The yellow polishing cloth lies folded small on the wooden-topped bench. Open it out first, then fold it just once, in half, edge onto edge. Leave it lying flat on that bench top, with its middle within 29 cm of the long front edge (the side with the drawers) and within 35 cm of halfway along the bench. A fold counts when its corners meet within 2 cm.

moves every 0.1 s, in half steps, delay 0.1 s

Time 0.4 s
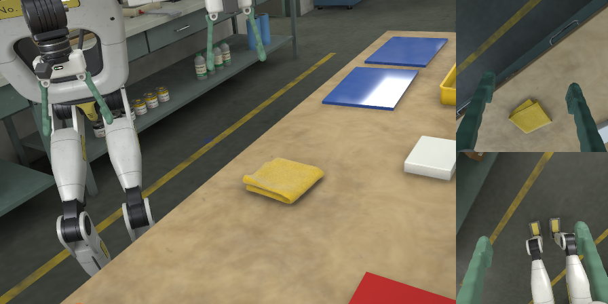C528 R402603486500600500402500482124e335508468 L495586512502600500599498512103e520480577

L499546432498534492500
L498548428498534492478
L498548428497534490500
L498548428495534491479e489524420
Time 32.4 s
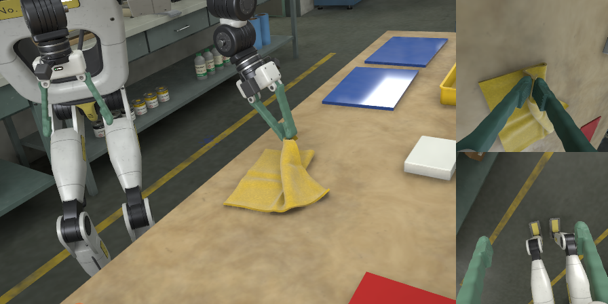C528 R402603486500600500402500482124e335508468 L521625486539585466565448444003e535522558

L499514502
L500502500498502501500
hold
hold
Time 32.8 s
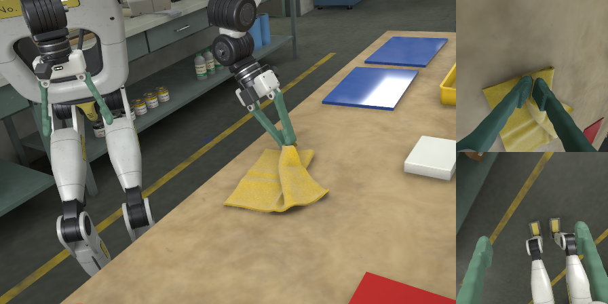C528 R402603486500600500402500482124e335508468 L521629486539585465564447444003e535524557

hold
hold
hold
L508480498
L515462494
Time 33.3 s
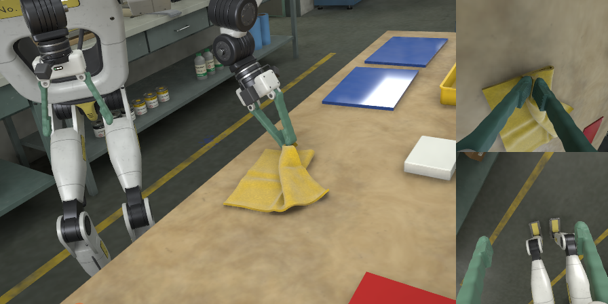C528 R402603486500600500402500482124e335508468 L521629486539585465564447444003e535524557

L519450492
L521444492
L515446494501498498500
L502460499
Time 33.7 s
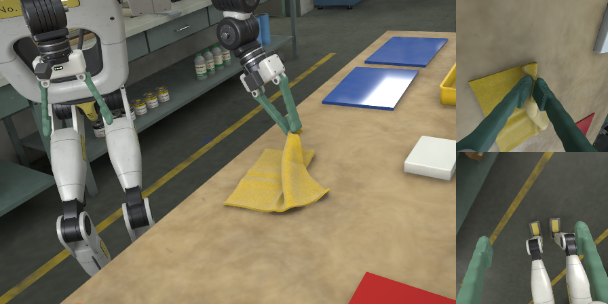C528 R402603486500600500402500482124e335508468 L525617484539585464564447444003e535520563

L480492510e494478485
L463522521e492484471
L461536522
L468538518
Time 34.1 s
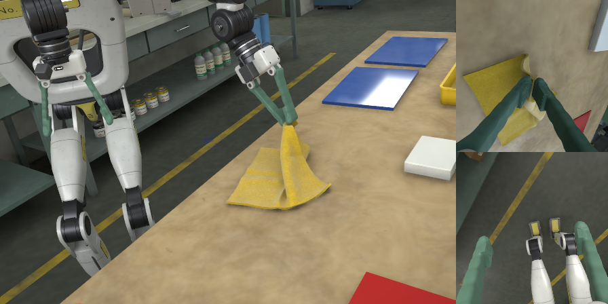C528 R402603486500600500402500482124e335508468 L520617487540585465563447444003e534517557

L477540513
L484538509
L488536508
L489532505
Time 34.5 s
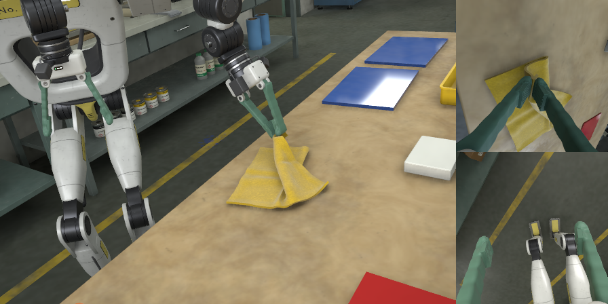C528 R402603486500600500402500482124e335508468 L515626490540585465564447444003e532519551

L493518504
hold
L500500500
hold
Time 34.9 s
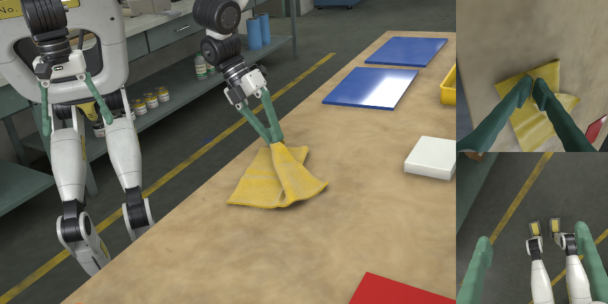C528 R402603486500600500402500482124e335508468 L514629490540585465564447444003e532520550

L500500500500500500527
hold
hold
L500498500
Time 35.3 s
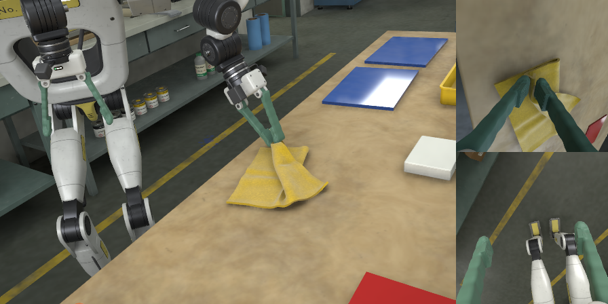C528 R402603486500600500402500482124e335508468 L514629490540585465564447444021e532520550

hold
hold
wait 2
L499496502
L487490512
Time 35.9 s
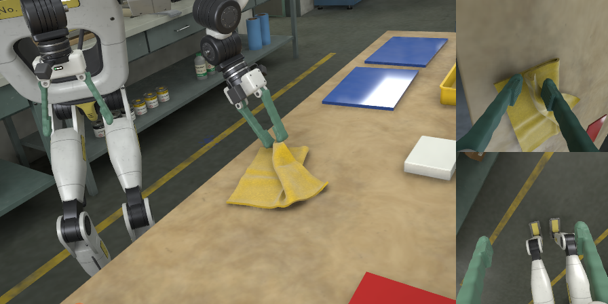C528 R402603486500600500402500482124e335508468 L514629490540585465564447444030e532520550

L475480522
L474462518501498502500e488460489
L483450507501494504500e483438491
L505454476503478512500e480442489
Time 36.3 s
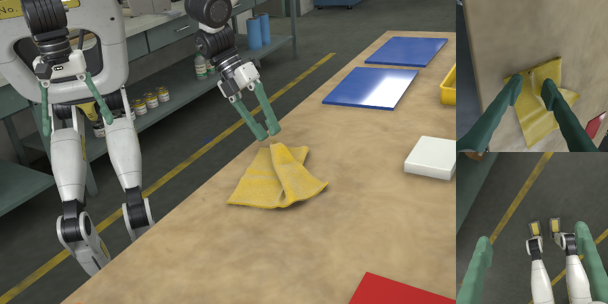C528 R403603486500600500402500482124e335508468 L509622494539585465565448445030e530512548

L525468443506462521500
L535484421506454527500
L535496415506452527497
L536502417506452527500
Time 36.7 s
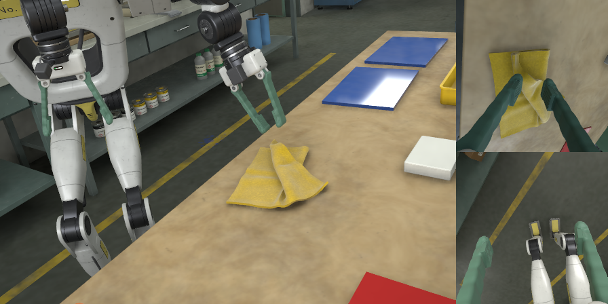C528 R402603486500600500402500482124e335508468 L515617481533592479585462465030e526506543

L533502420503454526500
L532502426503456524500e469496444
L531502428503458524500e466500441
L530502431502460522500e466510441
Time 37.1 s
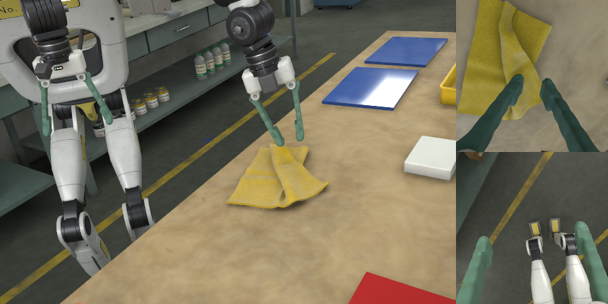C528 R403603486500600500402500482124e335508468 L522617464519598493598481497027e519506530

L528502438502464520500e466518441
L526502440503466518500e462522440
L523500450502472514500e465530446
L517500459501478512500
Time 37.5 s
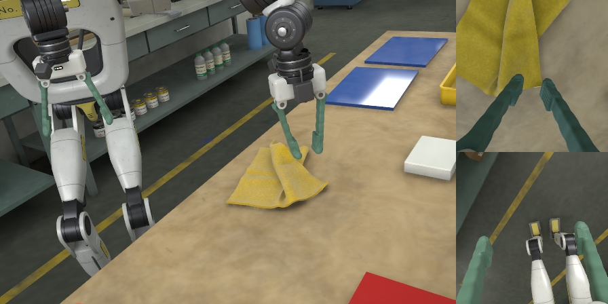C528 R403603486500600500402500482124e335508468 L528618450504600500597496524027e510511516

L510500478500486506500
L504500493
hold
L500500500
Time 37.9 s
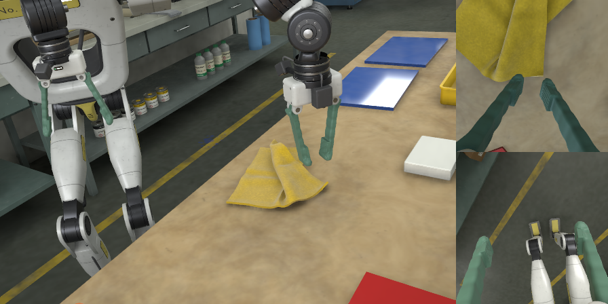C528 R402603486500600500402500482124e335508468 L529617446500600500595500532027e508513513

L500502500
L501516502500498500500
L500532506500494500500
L499548511500490500500
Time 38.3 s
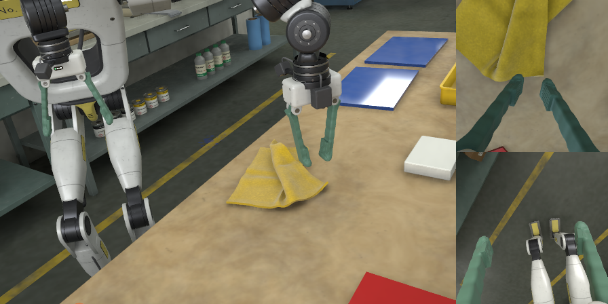C528 R402603486500600500402500482124e335508468 L529620446500600500595500533027e509515513

L499556511498488501500
L500552508498490501500
L500540506500492500500
L499530504
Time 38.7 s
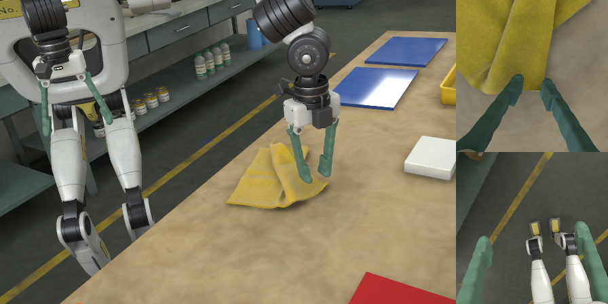C528 R403603486500600500402500482124e335508468 L529631448500600500592500540027e511521514

L499524502500500500473
L500514500
L498508499
hold
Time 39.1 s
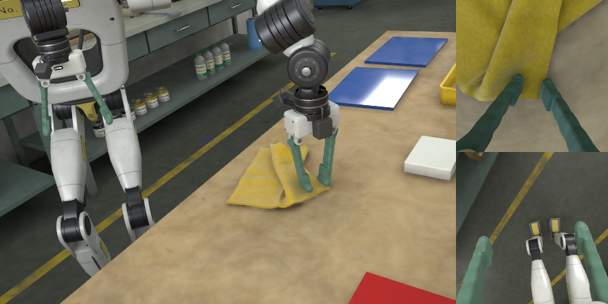C528 R402603486500600500402500482124e335508468 L529635449500600500591500541020e511523513

L499506498
hold
L498502499
L498498499
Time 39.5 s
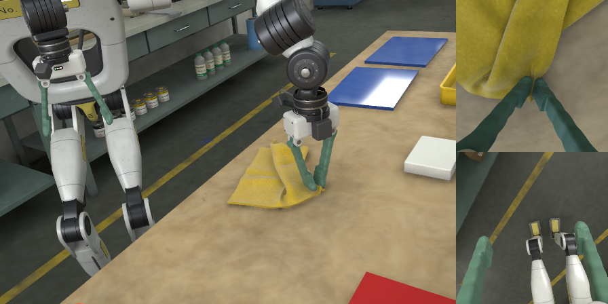C528 R402603486500600500402500482124e335508468 L528635448500600500591500541003e511523513

L498492499
L496484499
L496480499
L498486499
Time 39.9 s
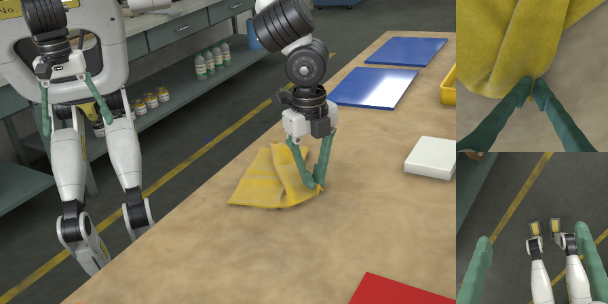C528 R403603486500600500402500482124e335508468 L528633448500600500591500541003e511521514

hold
hold
L487482500501504502500
L473458500499508502500
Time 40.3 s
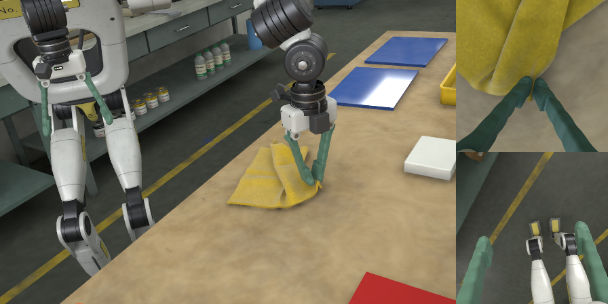C528 R402603486500600500402500482124e335508468 L528631448500600500591500541003e511521514

L460440497499512504500
L451436496500514506500
L438444493500516506500
L427460494500518506500
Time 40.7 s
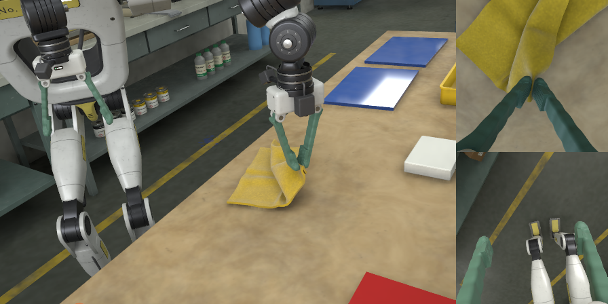C528 R402603486500600500402500482124e335508468 L518618447496600498595504532003e511511517

L421478494500518506500
L419496493498518509500
L423522493498518509500
L434544494498520509500
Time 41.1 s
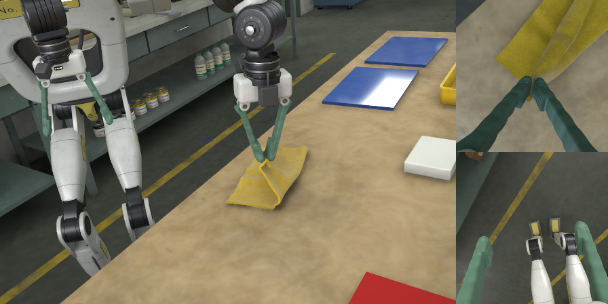C528 R402603486500600500402500482124e335508468 L500615446491600498598509518003e509509515

L457556496500516508500
L479556498500512506500
L492550500
L500540500498502501500
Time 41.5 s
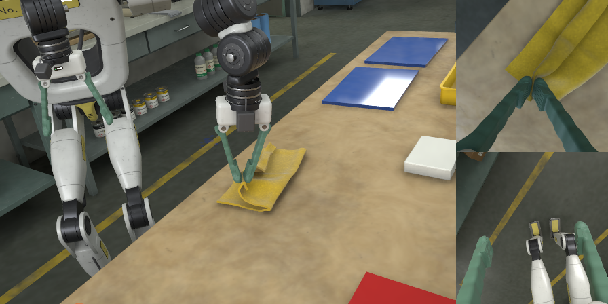C528 R402603486500600500402500482124e335508468 L492627445487599500599513507003e507515511

L502522499498502501500
hold
hold
hold
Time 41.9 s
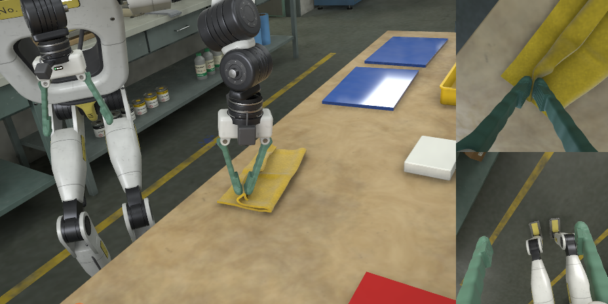C528 R402603486500600500402500482124e335508468 L492631445486599499599514506003e508517511

hold
L496488501500510500500
L492476500500520500500
L490478501500524500500
L486486502501526502500
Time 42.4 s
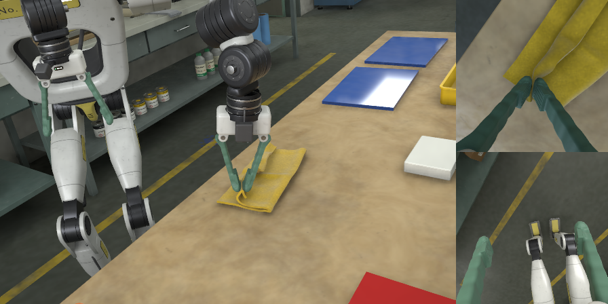C528 R403603486500600500402500482124e335508468 L491628445486599500599514496003e506514511

L484500501501526502500
L484512501500526500500
L486522502500522500500e490512488
L490522501500516500500e500518492
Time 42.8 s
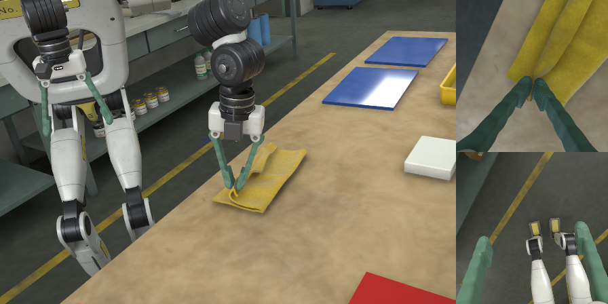C528 R403603486500600500402500482124e335508468 L487628445486599503596514477003e504514508

L494514500500510500500
hold
hold
hold
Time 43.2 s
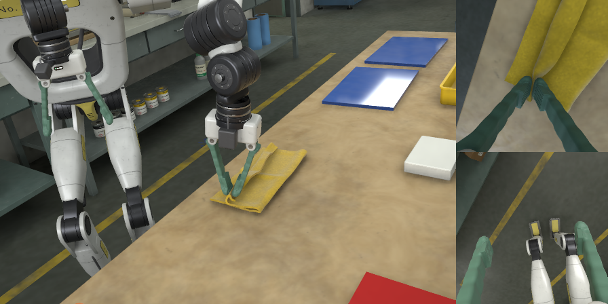C528 R403603486500600500402500482124e335508468 L486631445486599504595514472003e503516507

L500498500500500500527
L500498500500500500540
L500498500500500500540
L500498500500500500540
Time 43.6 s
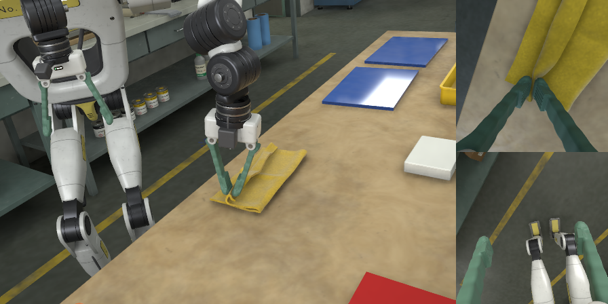C528 R402603486500600500402500482124e335508468 L486631445486599504595514472012e503516508

L500498500500500500540
L501498502500500500531
hold
hold
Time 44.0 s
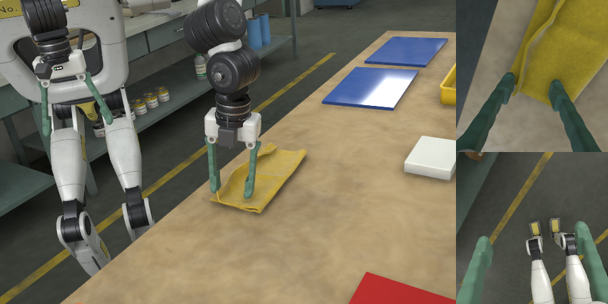C528 R402603486500600500402500482124e335508468 L486630445486599504595514472056e503516508

hold
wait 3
L497480503e509496508
L492458509e515490516
L500438515
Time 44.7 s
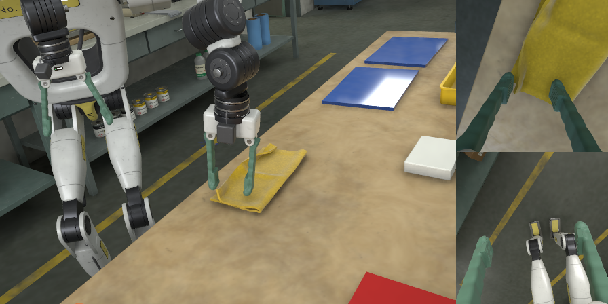C528 R403603486500600500402500482124e335508468 L486627446486599504595514472056e504515508

L510428526499502498500
L521430544499508496500
L531438562499512496500
L537444570498514494500
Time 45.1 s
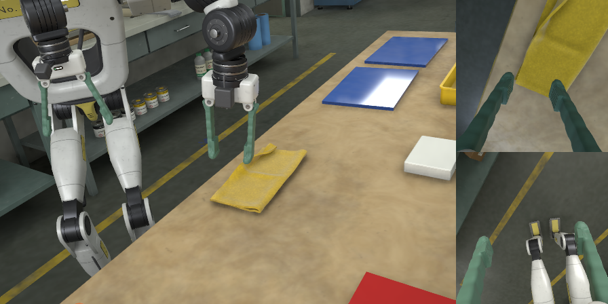C528 R402603486500600500402500482124e335508468 L490611455489599503594511467056e512504521

L538446574498516492500
L536448575498516492500
L535448575500516492500
L536450573500516492500e521468571
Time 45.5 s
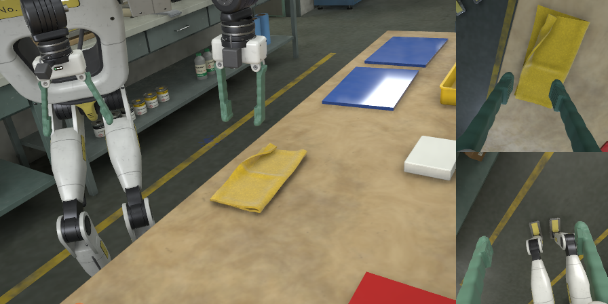C528 R402603486500600500402500482124e335508468 L497600470494600501590505457056e518498534

L532454568500514494500e514464569
L526464553500510494500e506466555
L519476536501508496500e498472536
L509488518e495482518
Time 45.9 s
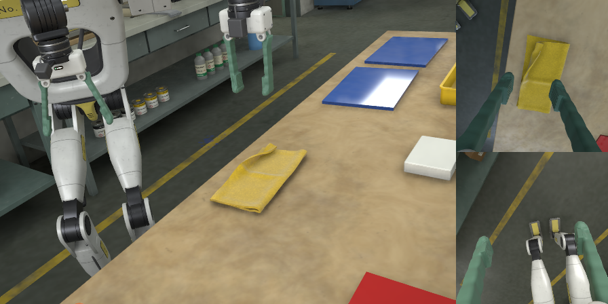C528 R403603486500600500402500482124e335508468 L503591483499600499586500448056e522492550

hold
hold
L500500500
L501504502
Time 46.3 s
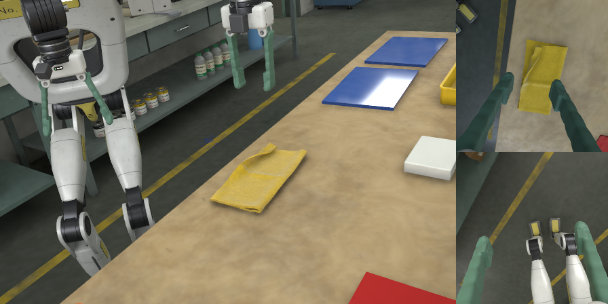C528 R403603486500600500402500482124e335508468 L504590484500600500585500448056e522489552

L505522503502504501500
L512546505506510505497
L519572507507514510500
L522588510508518512495
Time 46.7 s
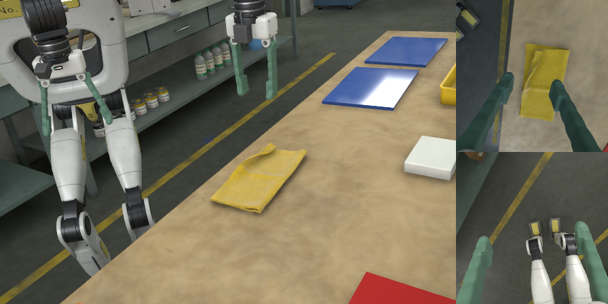C528 R402603486500600500402500482124e335508468 L506600486496600504581506442053e523494549

L522594512510520512500
L522590510510518512500
L513578509505512509500
L507564508501506504500
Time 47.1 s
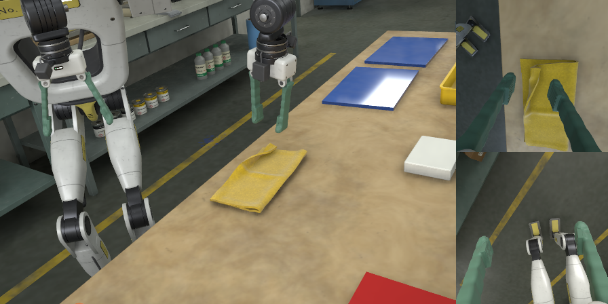C528 R402603486500600500402500482124e335508468 L511619488488599512572517433051e524503542

L499554511
L491548513
L483532526
L477514536
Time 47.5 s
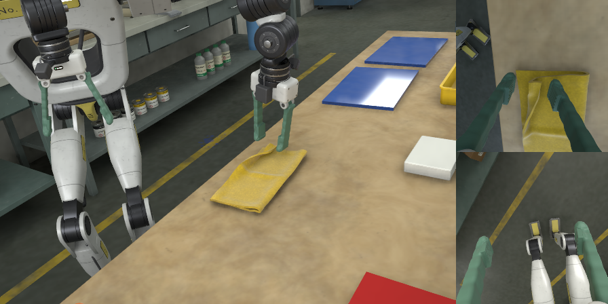C528 R403603486500600500402500482124e335508468 L509630492488598512571517432051e526508541

L474496539
L476480538
L481460528
L488440516
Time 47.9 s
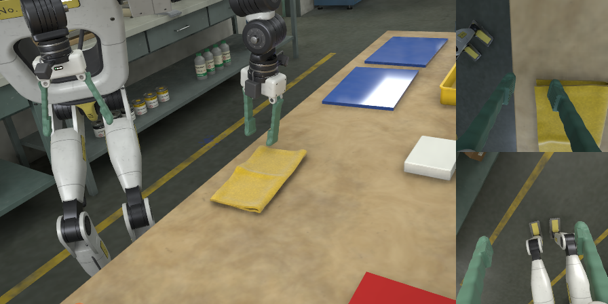C528 R402603486500600500402500482124e335508468 L504625499488599511572516432051e528506549

L495422497499494496500e501470531
L503412482493486492504
L509414472490480486500
L509424468491478484504
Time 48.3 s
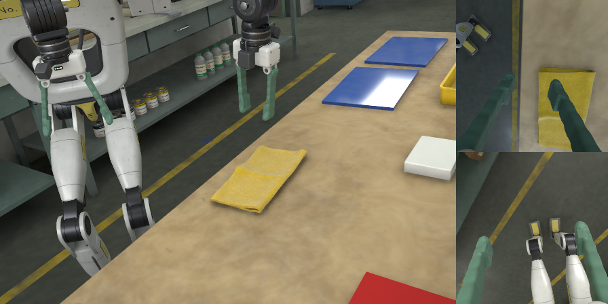C528 R402603486500600500402500482124e335508468 L504607497494600505579508439055e528499557

L507440473492480488500
L505460480493486492500
L503480489
L501494498
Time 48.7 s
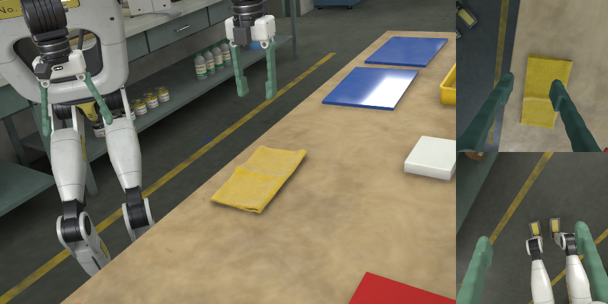C528 R402603486500600500402500482124e335508468 L505598492500600500585500447056e526495557

hold
hold
hold
hold
